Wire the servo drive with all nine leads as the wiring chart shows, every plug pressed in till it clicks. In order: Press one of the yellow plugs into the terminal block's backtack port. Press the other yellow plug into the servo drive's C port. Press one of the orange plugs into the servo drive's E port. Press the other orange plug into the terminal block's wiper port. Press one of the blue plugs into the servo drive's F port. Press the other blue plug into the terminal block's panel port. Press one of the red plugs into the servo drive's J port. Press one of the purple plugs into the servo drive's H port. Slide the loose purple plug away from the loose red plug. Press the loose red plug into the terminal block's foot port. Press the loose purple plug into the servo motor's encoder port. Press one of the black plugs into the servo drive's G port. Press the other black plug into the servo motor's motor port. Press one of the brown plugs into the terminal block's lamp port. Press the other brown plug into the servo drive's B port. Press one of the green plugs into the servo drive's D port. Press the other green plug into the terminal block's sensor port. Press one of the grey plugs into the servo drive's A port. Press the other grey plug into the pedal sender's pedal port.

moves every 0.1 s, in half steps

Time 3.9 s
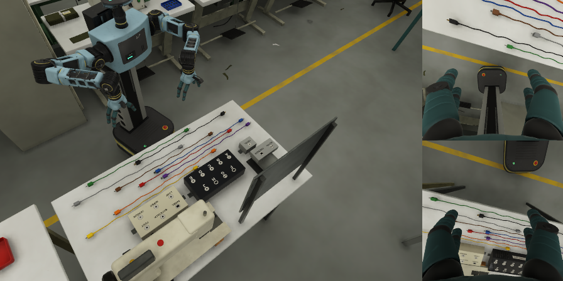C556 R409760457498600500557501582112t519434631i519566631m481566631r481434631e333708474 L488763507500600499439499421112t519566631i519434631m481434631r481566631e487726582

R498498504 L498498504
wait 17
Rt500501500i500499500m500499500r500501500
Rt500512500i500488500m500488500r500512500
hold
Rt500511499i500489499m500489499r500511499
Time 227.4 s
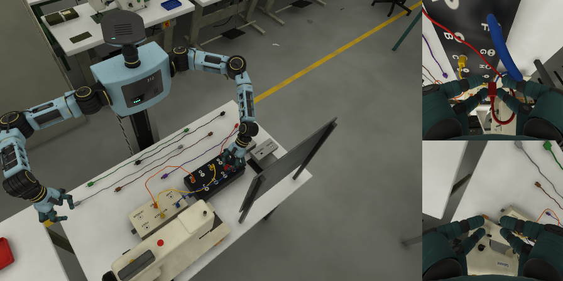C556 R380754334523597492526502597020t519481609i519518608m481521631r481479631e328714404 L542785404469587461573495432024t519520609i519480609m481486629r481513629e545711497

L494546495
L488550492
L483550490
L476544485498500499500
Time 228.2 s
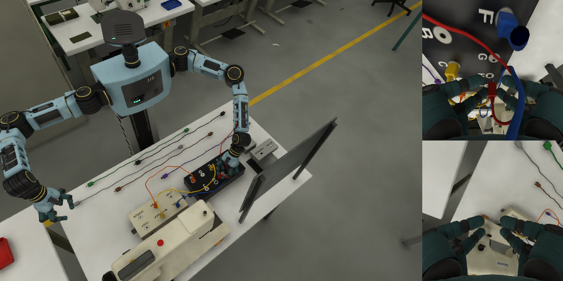C556 R380754334523597492526502597020t519481609i519518608m481521631r481479631e328714404 L535800398469586461573495432024t519520609i519480609m481486629r481513629e543718488

L453516465
L451508464e481502456
L450504466
L454502467
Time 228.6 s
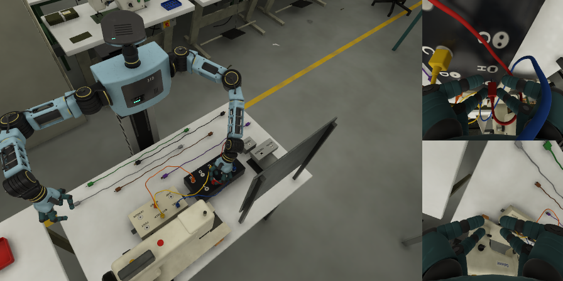C556 R380754334523597492526502597020t519481609i519518608m481521631r481479631e328715404 L527802392469587461573495432024t519520609i519480609m481486629r481513629e540719482

L458500472
L466504478
L475506484
L485506491
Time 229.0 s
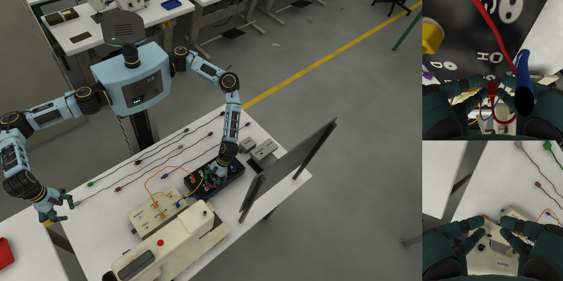C556 R380754334523597492526502597020t519481609i519518608m481521631r481479631e328715404 L520803388469586461573495431024t519520609i519480609m481486629r481513629e537719477

hold
hold
hold
hold
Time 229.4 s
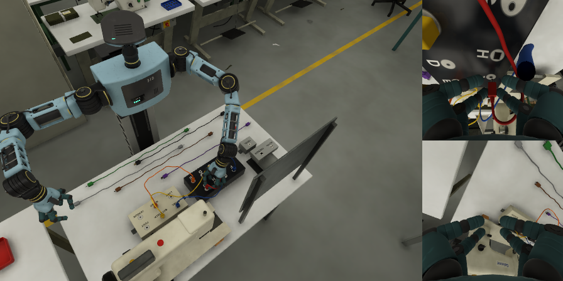C556 R380754334523597492526502597020t519481609i519518608m481521631r481479631e328715404 L520803387469586461573495432024t519520609i519480609m481486629r481513629e537719477

L498502504496500505500
L498506504491500509500
L498508504488500512500
L500508504488500512500
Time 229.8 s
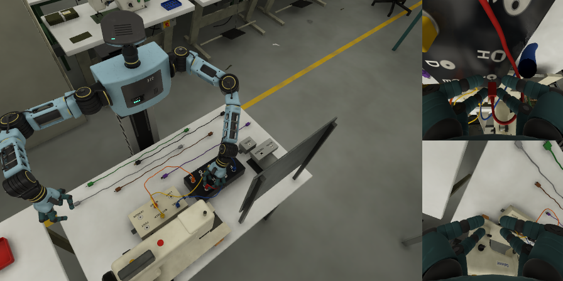C556 R380754334523597492526502597020t519481609i519518608m481521631r481479631e328715404 L519804387465584458573496432024t519520609i519480609m481486629r481513629e538722478

L500504504489500508500
L500502504
hold
hold
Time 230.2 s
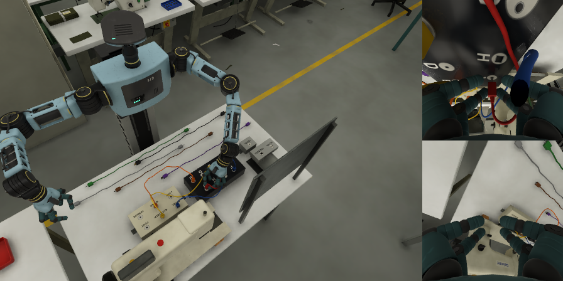C556 R380754334523597492526502597020t519481609i519518608m481521631r481479631e328715404 L519804387462581455573495432024t519520609i519480609m481486629r481513629e539724480

hold
L501500503
L503504504
L502508505
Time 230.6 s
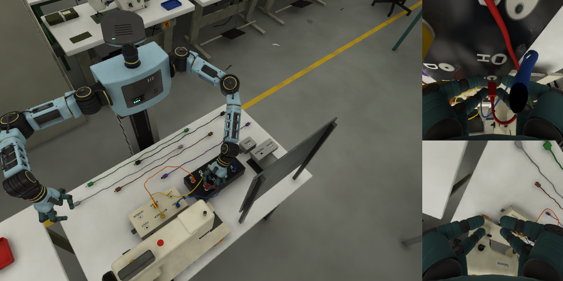C556 R380754334523597492526502597020t519481609i519518608m481521631r481479631e328715404 L519805387462581454573495432024t519520609i519480609m481486629r481513629e539725480

L500512504
L500514504
L501516503
hold
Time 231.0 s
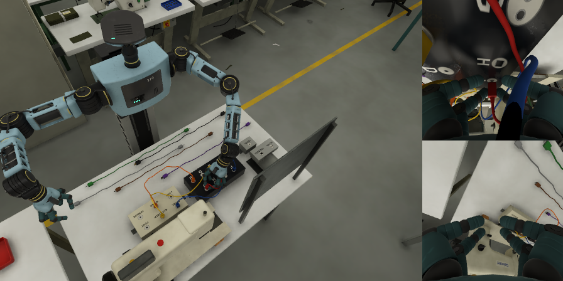C556 R380754334523597492526502597020t519481609i519518608m481521631r481479631e328715403 L520806387462580454573495432024t519520609i519480609m481486629r481513629e538726480

hold
L499510502
L499510502
L499512502
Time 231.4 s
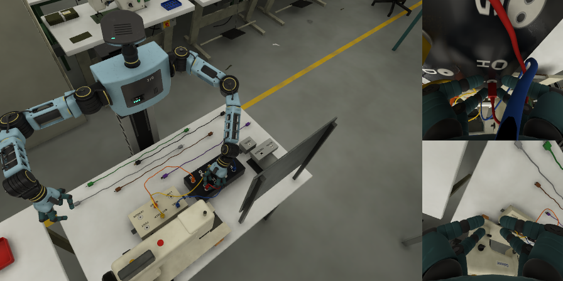C556 R380754334523597492526502597020t519481609i519518608m481521631r481479631e328715403 L520806387462580454573495432024t519520609i519480609m481487629r481513629e538726480

L499512502
L499512502
L499512502
hold
L499512502
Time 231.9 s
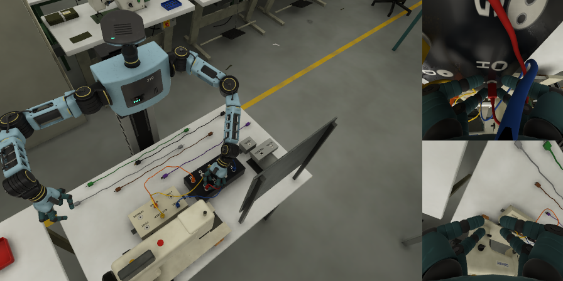C556 R380754334523597492526502597020t519481609i519518608m481521631r481479631e328715403 L520807387462580454573495432024t519520609i519480609m481487629r481513629e538727480

L499512502
hold
L499514502
hold
hold
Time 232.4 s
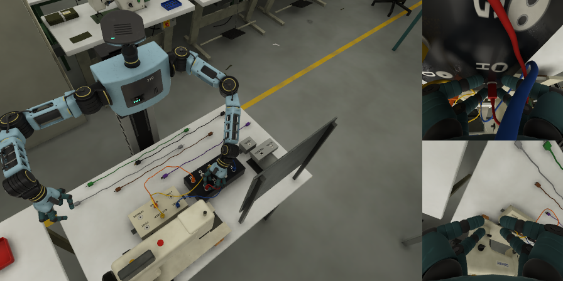C556 R380754334523597492526502597020t519481609i519518608m481521631r481479631e328715403 L520807387462580454573495432024t519520609i519480609m481487629r481513629e538727480

hold
hold
L500504504
L498498504
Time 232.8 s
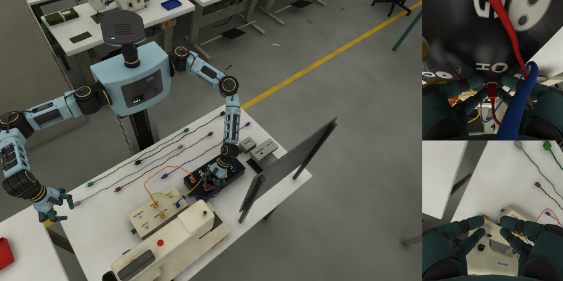C556 R380754334523597492526502597020t519481609i519518608m481521631r481479631e328715403 L520808387462580454573495432024t519520609i519480609m481487629r481513629e538727480

L499494502
L499490502500500500500
L499488502
L501486503
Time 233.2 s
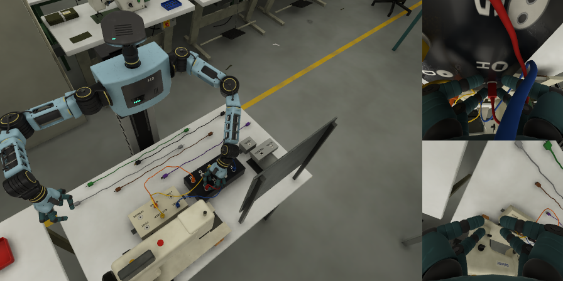C556 R380754334523597492526502597020t519481609i519518608m481521631r481479631e328715403 L520807387462581455573496432024t519520609i519480609m481486629r481513629e538726480

L500488504
L500494504
L500500504
hold
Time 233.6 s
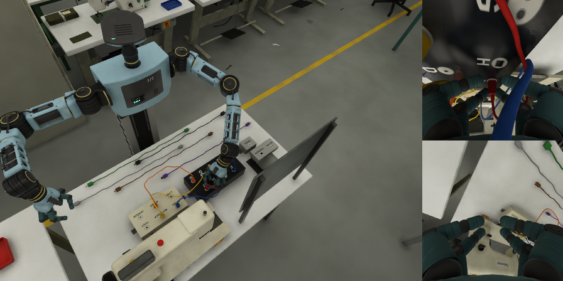C556 R380754334523597492526502597020t519481609i519518608m481521631r481479631e328715404 L520806387462581454573496432024t519520609i519480609m481489629r481510629e538726480

hold
Lm500495500r500505500
Lm500493498r500507498
Lr500507498
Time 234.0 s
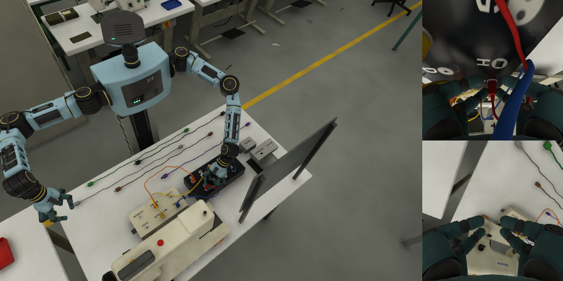C556 R380754334523597492526502597020t519481609i519518608m481521631r481479631e328715404 L520806387462580454573496432024t519520609i519480609m481486628r481513628e538726480

Lm500492499r500508499
Lm500494502r500507502
Lm500497503r500504503
Lm500500503
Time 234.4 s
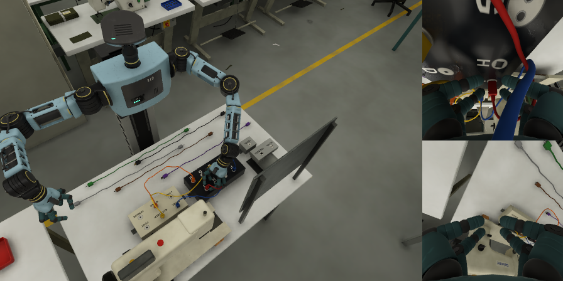C556 R380754334523597492526502597020t519481609i519518608m481521631r481479631e328715403 L520806387462580454573496432024t519520609i519480609m481478629r481521629e538726480

Lm500500502r500501502
hold
Lm500500501r500500501
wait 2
L499492502503500499500
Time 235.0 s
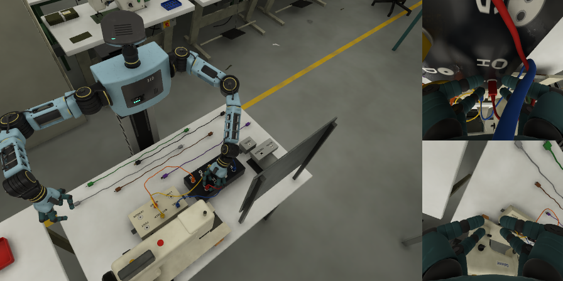C556 R380754334523597492526502597020t519481609i519518608m481521631r481479631e328715404 L520806387462581454573496432024t519520609i519480609m481479631r481521631e538726480

L499486502505500498500
L497482501508500497500
L499480502509500495500
L499480502509500495500
